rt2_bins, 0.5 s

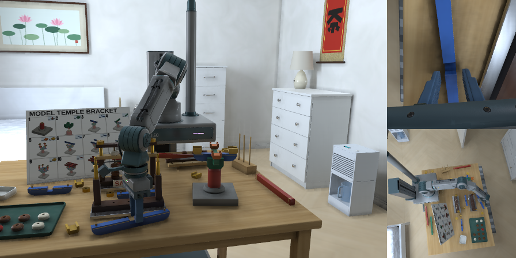R 694 -178 792, 0 0 -100, -97 -26 0, 34. Base. Camera 1556 -215 1217, -95 22 -20, 23 97 1

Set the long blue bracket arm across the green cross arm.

0 128 128 121 128 128 128 177 128 128 128
